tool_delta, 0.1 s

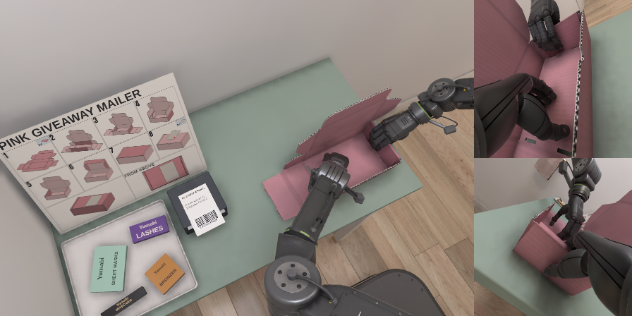R 408 934 458, -23 97 -12, -86 -25 -43, 8, tips 12 37 105, 14 57 104, 3 58 103, -10 58 101, -23 65 92. L 266 943 374, 4 100 -1, -44 1 -90, 46, tips 13 -10 104, 18 -70 105, 3 -68 105, -10 -69 102, -24 -71 91. Base. Camera 1738, 0 91 41, 100 0 0

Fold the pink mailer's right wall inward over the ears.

R499501498499500501492t506537478i504476489m500496499r501493498l499498500 L500502508498501500502t500500500i500499500m500497502r500500500 B500500500
